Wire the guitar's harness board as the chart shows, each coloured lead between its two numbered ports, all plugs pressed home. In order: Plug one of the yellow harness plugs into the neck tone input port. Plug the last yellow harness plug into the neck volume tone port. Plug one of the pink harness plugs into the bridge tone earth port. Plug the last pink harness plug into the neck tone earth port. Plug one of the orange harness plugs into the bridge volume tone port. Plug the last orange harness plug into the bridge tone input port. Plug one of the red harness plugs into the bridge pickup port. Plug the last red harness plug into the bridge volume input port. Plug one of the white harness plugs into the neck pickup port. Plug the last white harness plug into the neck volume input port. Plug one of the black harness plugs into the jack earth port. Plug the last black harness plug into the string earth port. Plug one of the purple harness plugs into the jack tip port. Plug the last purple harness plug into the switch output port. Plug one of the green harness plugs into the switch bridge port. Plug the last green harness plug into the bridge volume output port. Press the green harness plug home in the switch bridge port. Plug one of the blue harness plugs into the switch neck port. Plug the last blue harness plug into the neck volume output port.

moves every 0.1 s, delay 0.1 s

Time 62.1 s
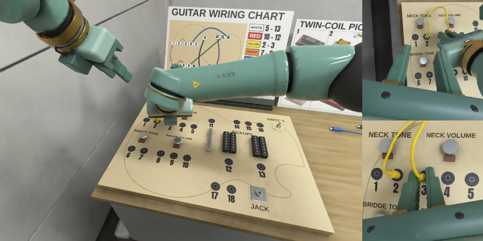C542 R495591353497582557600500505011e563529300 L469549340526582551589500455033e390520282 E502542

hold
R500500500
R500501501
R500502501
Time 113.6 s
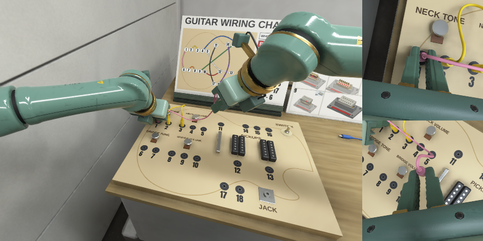C540 R525567339469582548584500554010e609523286 L483597366515582555597499474010e415545296 E498540

hold
L501500499
hold
hold
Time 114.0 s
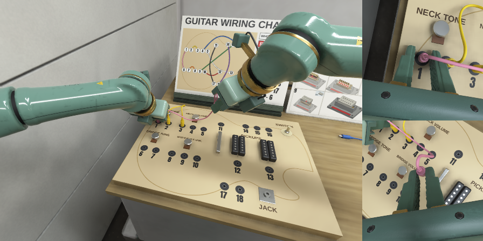C540 R525567340469582548584500554010e609523287 L483597366515582555597499475022e414545296 E498540

hold
L499498498
L499495496
L498491494
L498488492
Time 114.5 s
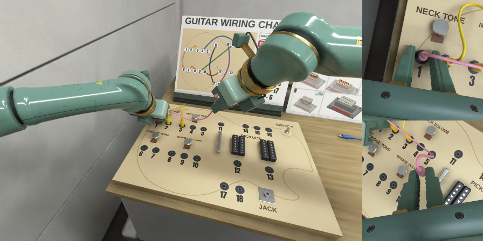C540 R525567340469582548584500554010e609523286 L483597365515582555597500474022e414544296 E498540

L497483490e493486497
L496479490500500500504
L494475490
L493470492501500500500
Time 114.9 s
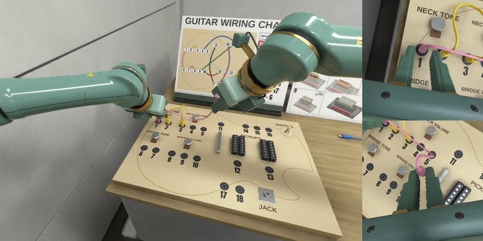C540 R525567340469582548584500554010e609523287 L482590361515582556597500474027e411539295 E498540

L493465495
L492463498501500500500
L491461500502500500500
L489460501502499500503
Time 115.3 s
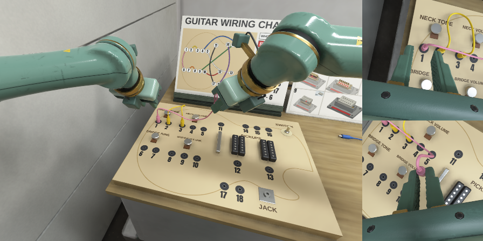C540 R525567340469582548584500554010e609523287 L479575359515581557597500474026e407532292 E498540

L490459501502499499500
L491459501502500499500
L491460501502500500500
L491462501502500500503
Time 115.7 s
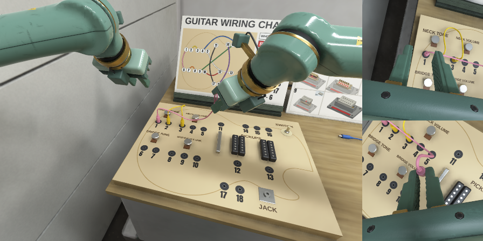C540 R525567340469582548584500554010e609523287 L474558360516579560597500475029e405524289 E498540

L493467501502500500500
L494474501
L496481501501500500500
L497487500
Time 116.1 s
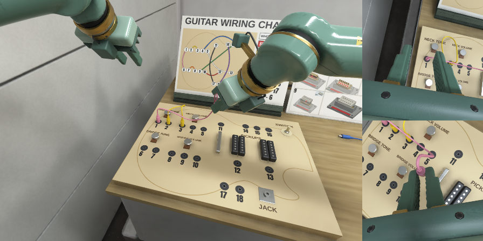C540 R525567340469582548584500554010e609523287 L471544360516577561597500475032e404519287 E498540

hold
hold
hold
hold
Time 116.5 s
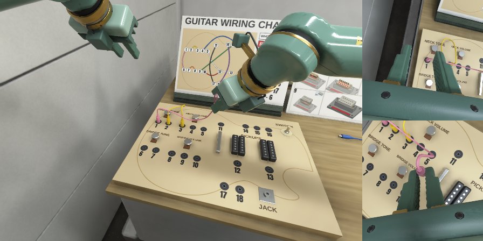C540 R525567340469582548584500554010e609523287 L470541360516577562597500475032e404517286 E498540

L500499499
R499500499
R496501499500501500500
R491503500500503500500
R485506500500504500500
R480508500500505500500
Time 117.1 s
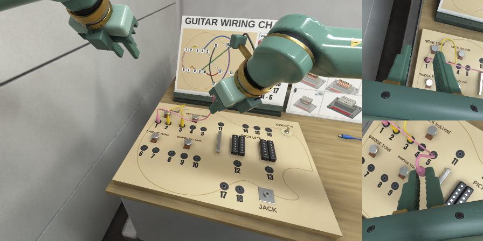C540 R523568340470582549585500552010e607523288 L470541360516577562597500475032e404517286 E498540

R476510500501506500500
R472511500501507500500
R470512500500508500500
R469512499500508500500
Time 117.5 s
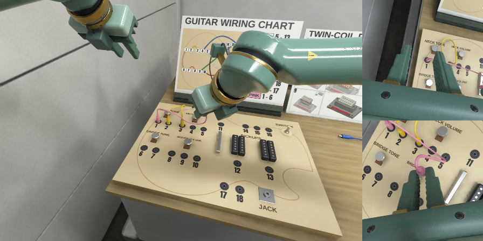C540 R513573340475582551590500545010e597522294 L470541360516577562597500475032e404517286 E498540

R470512499501508500500
R470513499501508500500
R469513499500508501500
R470513499500508501500
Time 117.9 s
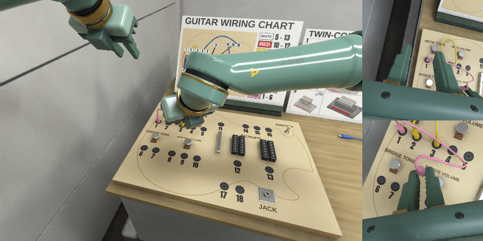C540 R500578340482582554594499533010e581523300 L470541360516577562597500475032e404517286 E498540

R472513497500507500500
R474513495501507500500
R476513494501507500500
R478513493500506500500
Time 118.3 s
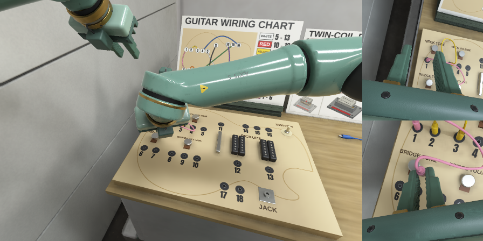C540 R487585339488582556598500522010e565525303 L470541360516577562597500475032e404517286 E498540

R480513491500506500500
R483512491500505501500
R487510493500504501500
R490507495500503500500
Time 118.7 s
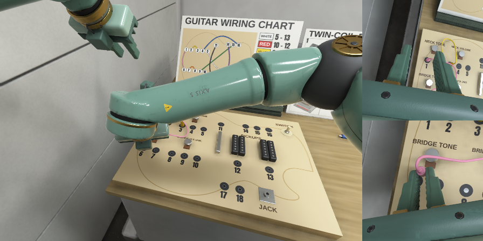C540 R479590336493582557599500513010e553528303 L470541360516577562597500475032e404517286 E498540

R494504496500502500500
R496502497500501500500
hold
R500500499
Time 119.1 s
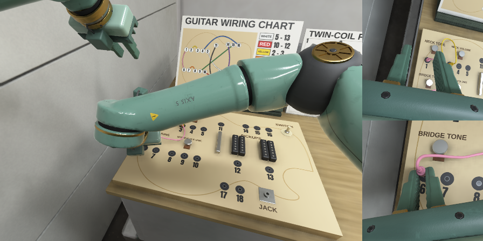C540 R475593335495582557600500509010e548529303 L470541360516577562597500475032e404517286 E498540

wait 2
R501500498
R501501498
R501502498
R501502498
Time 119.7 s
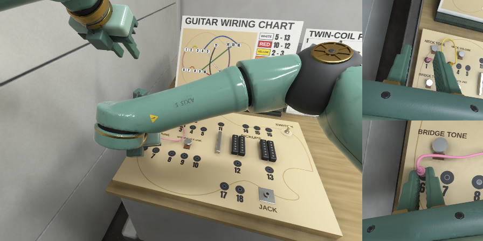C540 R476593334495582557600500509010e548529303 L470541360516577562597500475032e404517286 E498540

R501502499
R500502499
R500502499
R500502500
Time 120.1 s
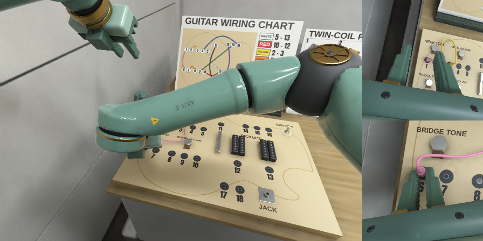C540 R476595334495582557600500509010e548530303 L470541360516577562597500475032e404517286 E498540

R500502500
R500502499
hold
hold
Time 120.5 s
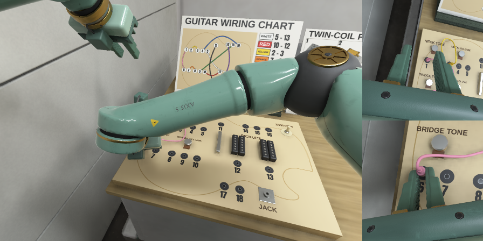C540 R476595334495582557600500509010e548530303 L470541360516577562597500475032e404517286 E498540

hold
R500502499
R500504499e501506501
R500505499
R500506499
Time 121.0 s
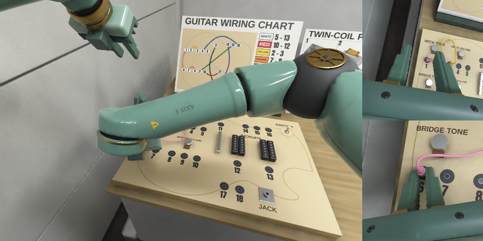C540 R476596334495581558600500509010e548531303 L470541360516577562597500475032e404517287 E498540

R500507499
R500508499
R500507499
R500506499
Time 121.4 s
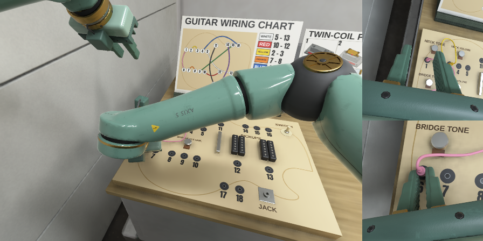C540 R476597334495581558600500509010e548532303 L470541361516577562597500475032e404517287 E498540

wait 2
R500505499
R501503499
R501501499
R500500499
R500499499
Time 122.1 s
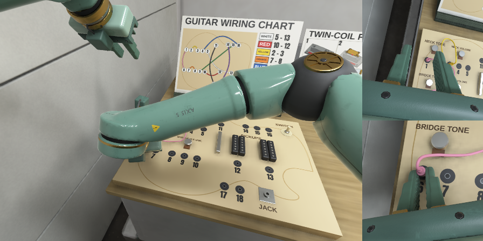C540 R476597334495581558600500509010e548532303 L470541360516577562597500475032e404517286 E498540

R500498499
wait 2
R500499499
R500500499500500500514
R500500499500500500512
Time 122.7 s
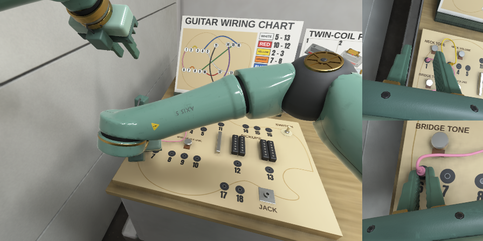C540 R476597334495582557600500509010e548532303 L470541360516577562597500475032e404517286 E498540

hold
hold
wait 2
R500498498
R501495496
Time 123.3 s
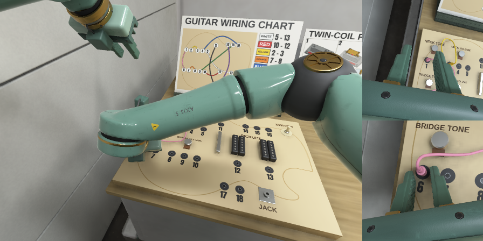C540 R476597334495582557600500509022e548532303 L470541360516577562597500475032e404517286 E498540

R501491494
R501488492
R503485490
R506482489
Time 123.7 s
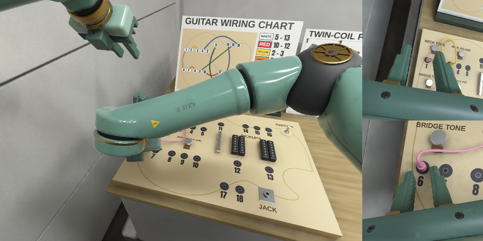C540 R476593331495582557600500509022e549529303 L470541360516577562597500475032e404517286 E498540

R512480490
R519480492500500500504
R526481494
R532482496e533489499
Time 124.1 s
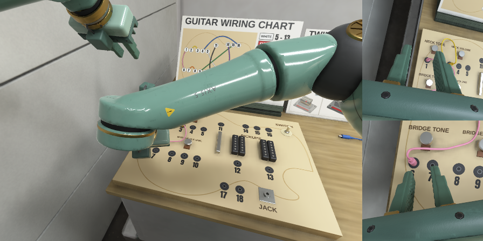C540 R482585327494582557600500510026e554523302 L470541360516577562597500475032e404517286 E498540

R536482498
R538482499500499500500
R539482499
R539483499
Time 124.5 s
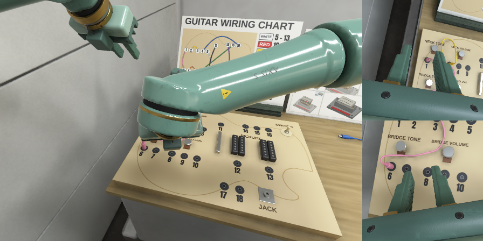C540 R498577326493582557599501511026e570518301 L470541361516577562597500475032e404517286 E498540

R540482500500500499500
R540483499
R539483499
R536483500500500500504e538500483
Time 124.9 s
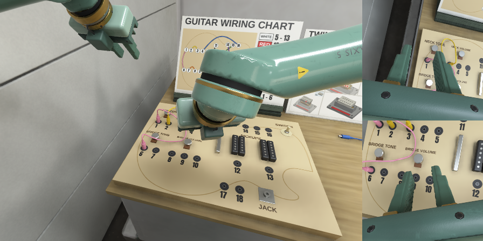C540 R515570326493582557599500511026e588514295 L470541361516577562597500475032e404517286 E498540

R531485501
R526489500500500499497
R517492500
R511495499
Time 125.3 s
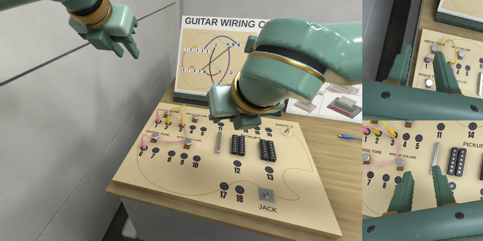C540 R527564326493582557599500512027e602513288 L470541360516577562597500475032e404517286 E498540

R505497500500500500500
R502499500
hold
hold
hold
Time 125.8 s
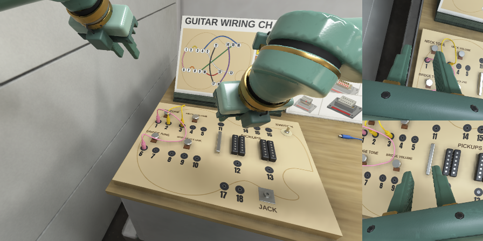C540 R529563326493582557599500512027e605513286 L470541360516577562597500475032e404517286 E498540

B499499501
B498496502
B496492504
B494488506
B492485508
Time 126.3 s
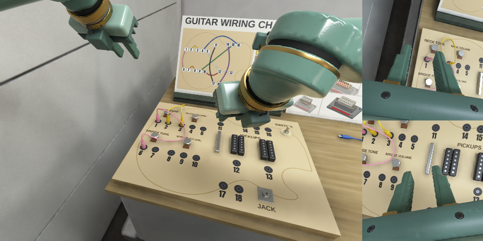C540 R529563326493582557599500512027e605513286 L470541360516577562597500475032e404517286 E498540

B490483509
B489480511
B488476512
B486473514
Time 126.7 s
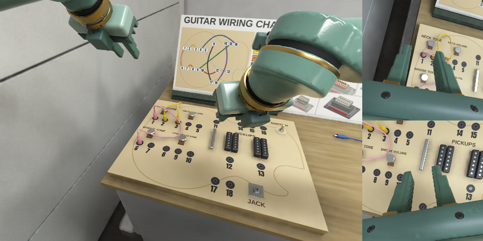C540 R529563326493582557599500512027e605513286 L470541360516577562597500475032e404517286 E498540

B484470516
B483468517
B482465518
B480463519
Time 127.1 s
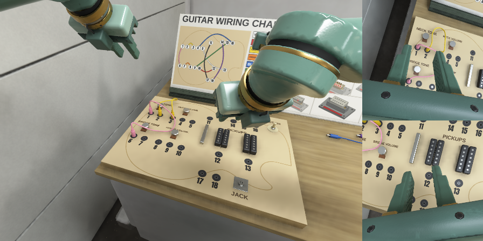C540 R529563326493582557599500512027e605513286 L470541360516577562597500475032e404517286 E498540

B479461520
B478458521
B477456523
B476454524
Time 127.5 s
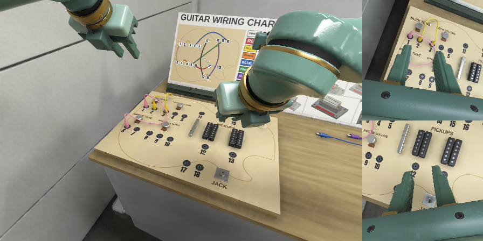C540 R529563326493582557599500512027e605513286 L470541360516577562597500475032e404517286 E498540

B476453524
B475451525
B475450526
B474450526
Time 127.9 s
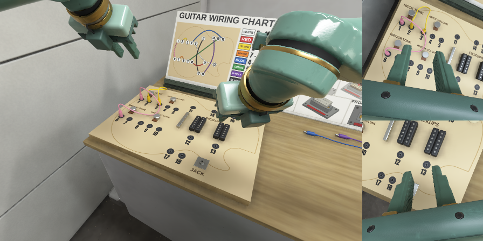C540 R529563326493582557599500512027e605513286 L470541360516577562597500475032e404517286 E498540

B474449526
B473448527
B473448527
B473448527
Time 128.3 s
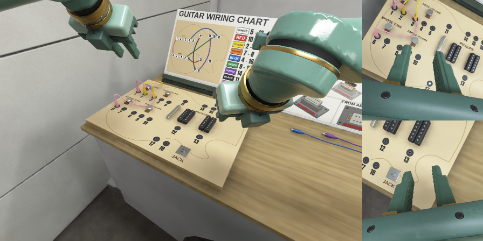C540 R529563326493582557599500512027e605513286 L470541360516577562597500475032e404517286 E498540

B473448527
B473448526
B474448527
B474450526
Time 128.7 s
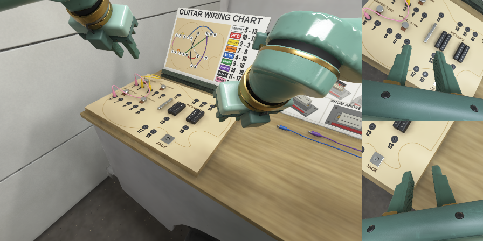C540 R529563326493582557599500512027e605513286 L470541360516577562597500475032e404517286 E498540

B474450526
B475452525
B476453524
B477455523
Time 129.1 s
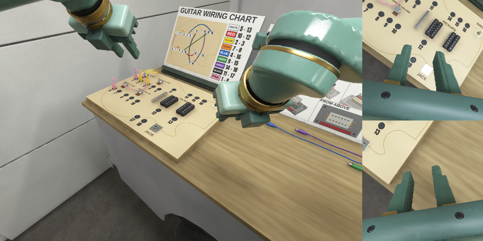C540 R529563326493582557599500512027e605513286 L470541360516577562597500475032e404517287 E498540

B477457522
B478458522
B480460521
B481463519
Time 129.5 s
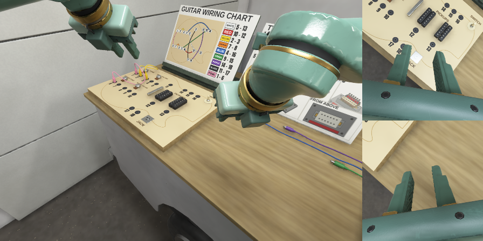C540 R529563326493582557599500512027e605513286 L470541360516577562597500475032e404517287 E498540

B482466517
B483467517
B484470515
B485473514
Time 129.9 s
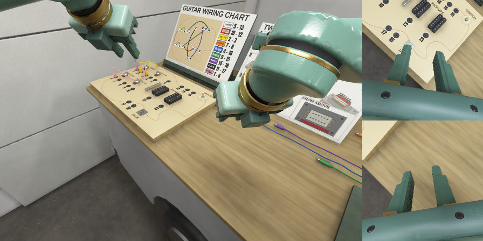C540 R529563326493582557599500512027e605513286 L470541360516577562597500475032e404517286 E498540

B487477512
B489480511
B491483509
B493485507
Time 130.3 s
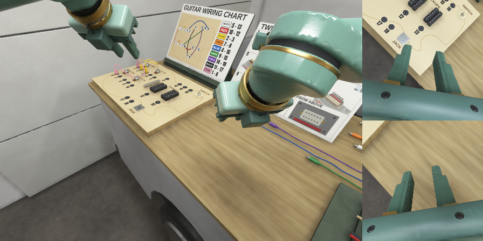C540 R529563326493582557599500512027e605513286 L470541360516577562597500475032e404517286 E498540

B494489506
B496492504
B498496502
hold
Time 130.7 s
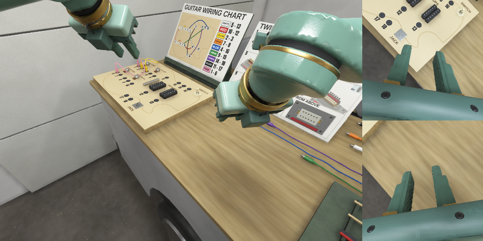C540 R529563326493582557599500512027e605513286 L470541360516577562597500475032e404517287 E498540

hold
hold
hold
hold
E486497
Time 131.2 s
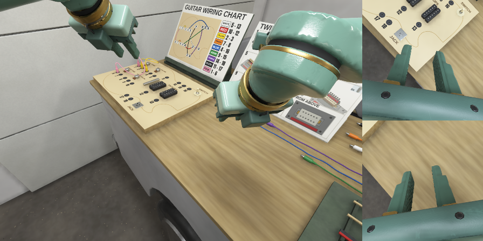C540 R529563326493582557599500512027e605513286 L470541360516577562597500475032e404517286 E498540

E458492
E425486
E401482
E395481
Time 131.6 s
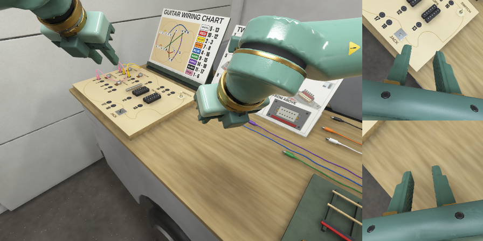C538 R515564329485582556597500526027e595514300 L452541354507577563599500489032e397518272 E490538

E411484
E443490
hold
hold
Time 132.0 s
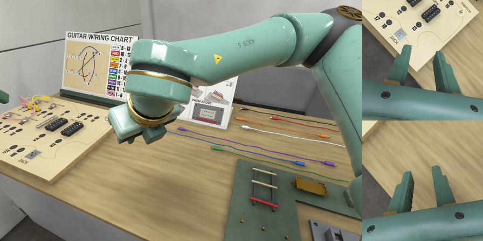C534 R475565325465582546579500561027e561515330 L407543325482577561596500528032e388519227 E467534

hold
hold
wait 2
R501501500499501500500
R502502501497502500500
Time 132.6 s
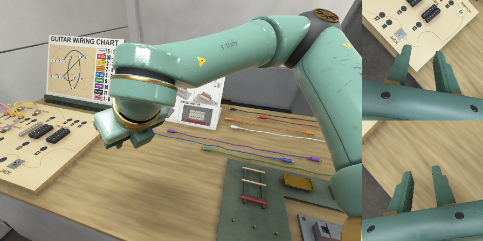C534 R472566324463582544577500564027e557516332 L403543321480577561595500531032e388520223 E465534

R504504502494504501500
R505506504491505502500
R507508505489507502500
R509511506487509502500
